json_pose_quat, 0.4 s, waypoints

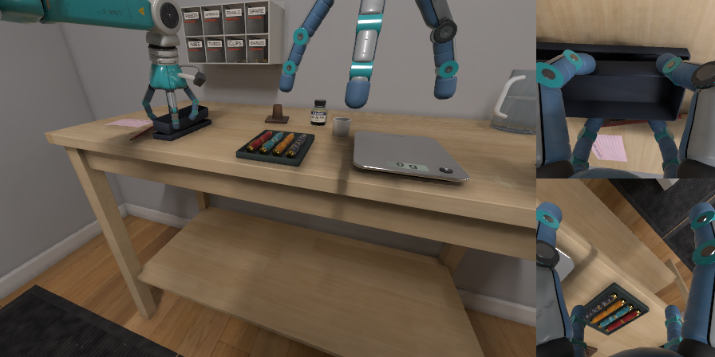R 418 29 154, 0 0 -100, 0 100 0, 126, tips 0 -73 123, 72 0 123, 0 72 123, -72 0 123. L 624 455 45, 11 15 -98, -70 -69 -18, 72, tips 0 43 123, 43 0 123, 0 -42 123, -41 0 123. Head 20 28. Camera 163 31 175, 83 30 -47, 34 -94 0
{"right": {"position": [0.418, 0.029, 0.154], "rotation": [0.001, 0.000, -1.000, 0.000], "gripper": 0.126, "thumb": [0.000, -0.073, 0.123], "index": [0.072, 0.000, 0.123], "middle": [0.000, 0.072, 0.123], "ring": [-0.072, 0.000, 0.123]}, "left": {"position": [0.624, 0.455, 0.045], "rotation": [0.090, -0.920, 0.382, -0.024], "gripper": 0.072, "thumb": [0.000, 0.043, 0.123], "index": [0.043, 0.000, 0.123], "middle": [0.000, -0.042, 0.123], "ring": [-0.041, 0.000, 0.123]}, "head": [0.349, 0.489]}

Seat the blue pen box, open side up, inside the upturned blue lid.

{"right": {"rotation": [0.000, 0.000, -1.000, 0.000]}, "left": {"position": [0.618, 0.454, 0.040], "rotation": [0.086, -0.919, 0.384, -0.010], "gripper": 0.057, "thumb": [0.000, 0.041, 0.123], "index": [0.037, 0.000, 0.123], "middle": [0.000, -0.038, 0.122], "ring": [-0.037, 0.000, 0.122]}, "head": [0.346, 0.490]}
